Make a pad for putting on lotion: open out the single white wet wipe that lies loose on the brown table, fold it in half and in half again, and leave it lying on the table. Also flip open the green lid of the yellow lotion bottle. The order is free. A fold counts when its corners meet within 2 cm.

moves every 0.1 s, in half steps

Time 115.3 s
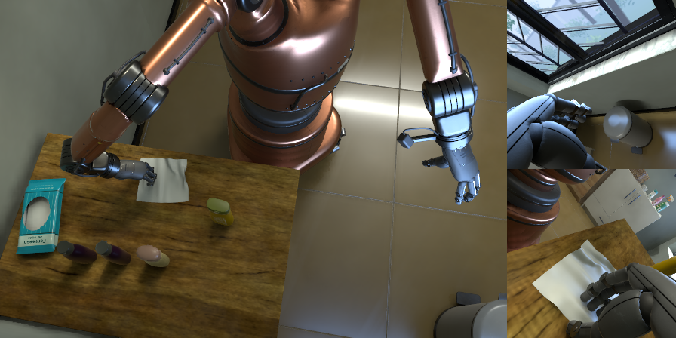C569 R416777353502600500600498502022t513521605i518556605m503555605r490556602e439676360 L591708325500600500442500582081t513510603i518411604m503411605r489410602e556625410

Rt500505500i500496500m500495500r500495500
Rt500501500i500496500m500495500r500495500
Ri500496500m500495500r500495500
Ri500496500m500495500r500495500
Ri500496500m500495500r500495500
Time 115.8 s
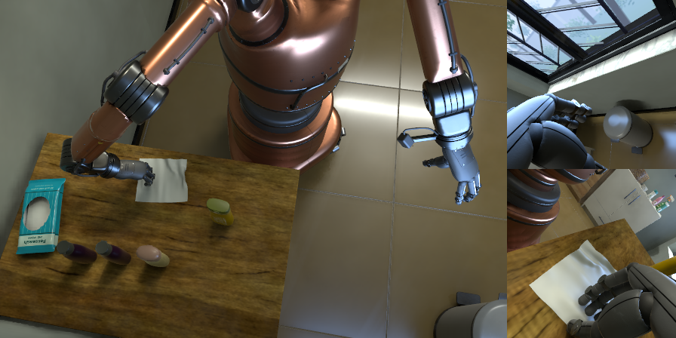C569 R416777353502600500600498502015t513521605i518550605m503548605r490548602e439676360 L591708325500600500442500582081t513510603i518411604m503411605r489410602e556625410

Ri500495500m500495500r500494500
Ri500495500m500495500r500494500
Ri500495500m500495500r500494500
Ri500495500m500494500r500494500
Ri500495500
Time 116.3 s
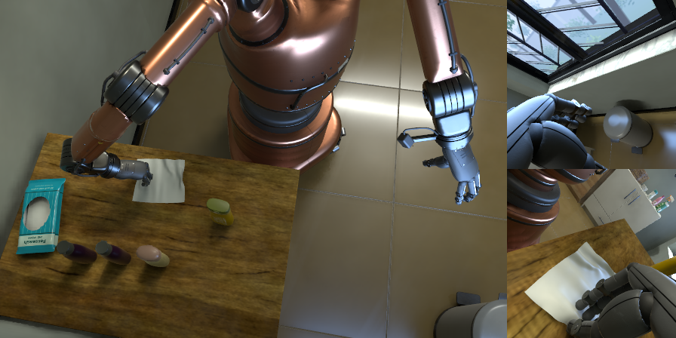C569 R416777353502600500600498502008t513521605i518544606m503540606r489540603e439676360 L591708325500600500442500582081t513510603i518411604m503411605r489410602e556625410

Ri500494499
Rt500506499i500498499
Rt500511498i499497499m500498499
Rt501515496i499496498m500497498
Rt501513496i499495498
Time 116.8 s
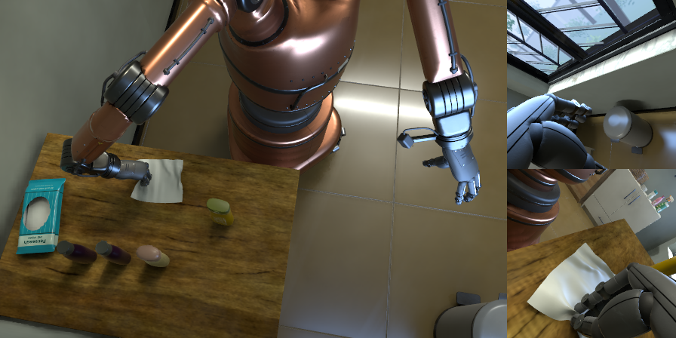C569 R416777353503600500600497502000t513528604i517540605m503537604r490538603e439676360 L591708325500600500442500582081t513510603i518411604m503411605r489410602e556625410

Rt501511497m500498499
hold
hold
Ri500493497
hold
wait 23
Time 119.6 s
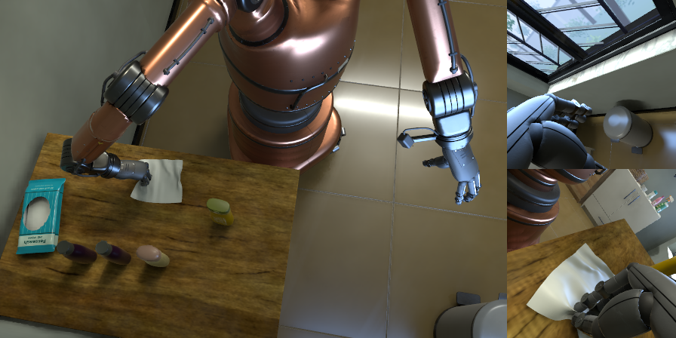C569 R416777353503600500600497502000t513529604i518540605m503536604r490538603e439677360 L591708325500600500442500582081t513510603i518411604m503411605r489410602e556625410

R502498500500500504500t501512496i499493497m501497499
R504492500499500508500t502516494i498491496m501496498
R508482501501500514500t502516494i498490496
R514476499501500522500t502516494
R522474499500500530500i501489495
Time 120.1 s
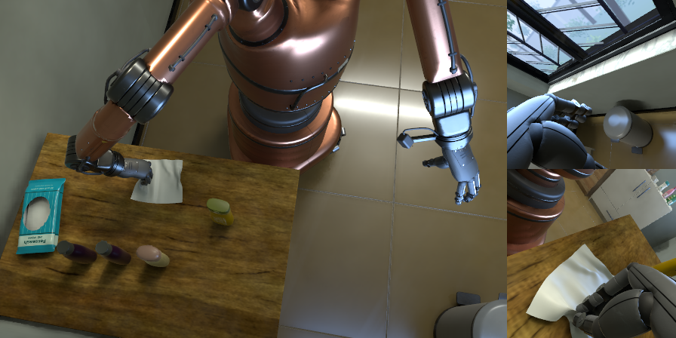C569 R417775353494600500600506502000t511530604i515540605m503536605r490538603e444669357 L591708325500600500442500582081t513510603i518411604m503411605r489410602e556625410

R530474500499500538500t503517494
R538478501499500544500i501489495
R542482501499498548500
R544486501499498548500
R542492501501500542500t503517494
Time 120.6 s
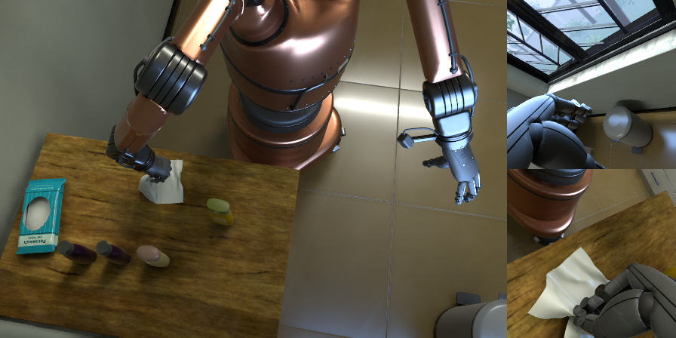C569 R427769353453588498588547501000t511531604i518535603m503536605r490538603e463650351 L591708325500600500442500582081t513510603i518411604m503411605r489410602e556625410

R532496500502500532500
R522498501501500522500
hold
hold
hold
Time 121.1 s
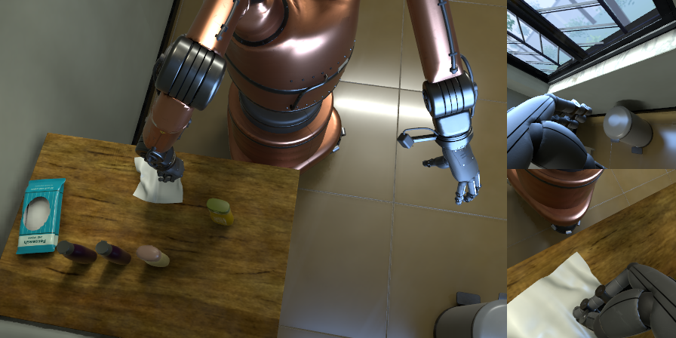C569 R431768353439579499579561501000t510535603i517533602m503537605r490538603e470647351 L591708325500600500442500582081t513510603i518411604m503411605r489410602e556625410

hold
Ri499498499m501499497r500504500
hold
R496498500500500496500t504510496i499500500m500501499r500506500
R488498499499500486500t503498500i501510503m500509501r500510501
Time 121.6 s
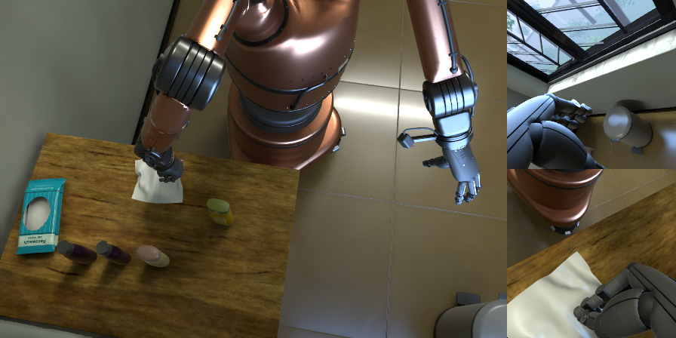C569 R431768353440580499580560502000t510536602i517535603m504541605r490542602e470647351 L591708325500600500442500582081t513510603i518411604m503411605r489410602e556625410

R474498498498502472500t502485501i502521503m499519502r500519501
R460498499499504456500t502480502i502524503m499516500r500514500
R450498501502502448500t502483502m500513499r500508499
R448498500502502446500i500512499m500507499r500505499
R454504501499502450500
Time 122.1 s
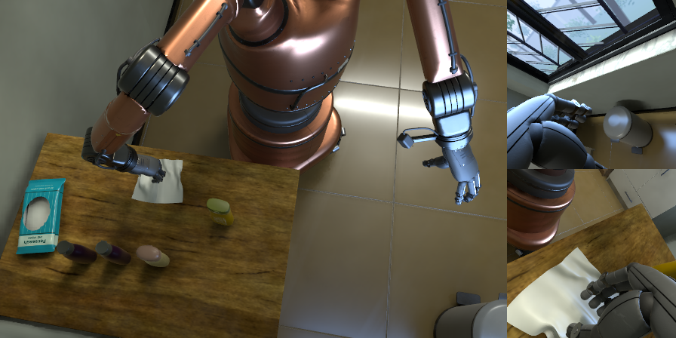C569 R420768353479598500598521500030t511518604i518560606m503561605r490559602e452656354 L591708325500600500442500582081t513510603i518411604m503411605r489410602e556625410

R464512502499502458500t501499500m500502500
R472518502500502468500t501500500i499500500r500502500
R482520501499500478500
R490520501499500488500
R496520502498500494500
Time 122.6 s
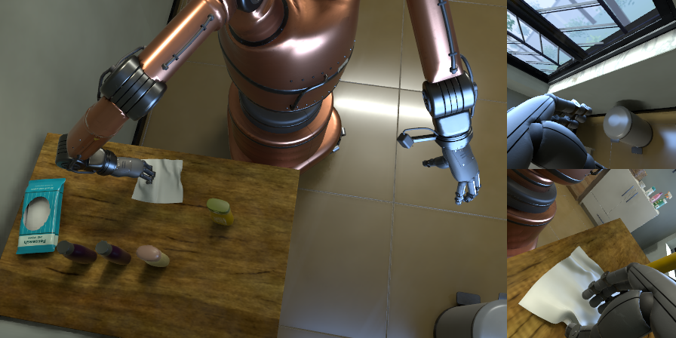C569 R415773353501600500600499499031t512517604i517561605m503562605r489562602e439672360 L591708325500600500442500582081t513510603i518411604m503411605r489410602e556625410

R498520500
R498518500
R500514500
R500510500
R500506500
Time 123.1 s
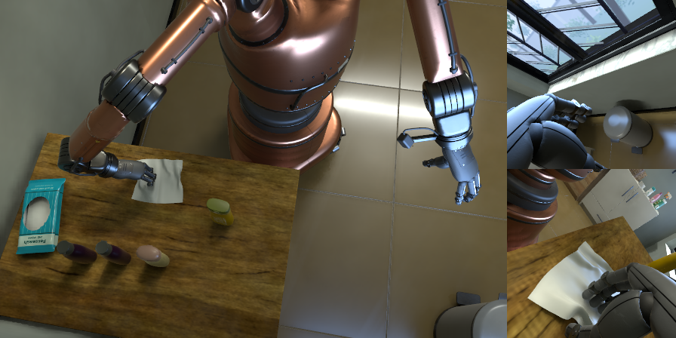C569 R415777353502600500600498499031t512517604i517561605m503562605r489562602e437677361 L591708325500600500442500582081t513510603i518411604m503411605r489410602e556625410

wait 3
Rt500504500i500495500m501495500r500494500
hold
Ri500495500m500495500
Rt500504500i500494500m500495500r500494500
Rt500504500i500495500m500495500r500494500
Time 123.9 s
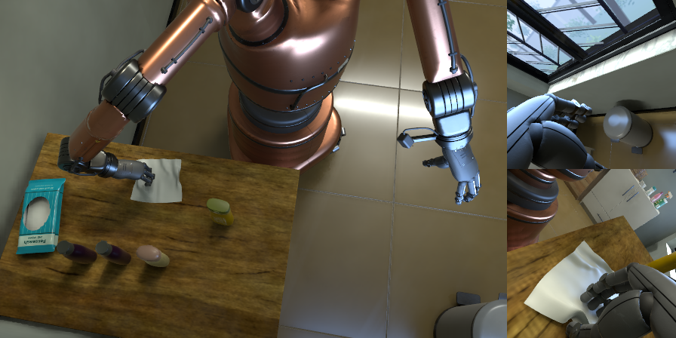C569 R415777353502600500600498499024t512519604i517555605m503556605r489555602e437676361 L591708325500600500442500582081t513510603i518411604m503411605r489410602e556625410

Rt501500500i500494500m500495500r500494500
Rt500499500i500494500m500495500r500494500
Ri500494500m500495500r500494500
Ri500494500m500495500r500494500
Ri500494500m500495500r500494500
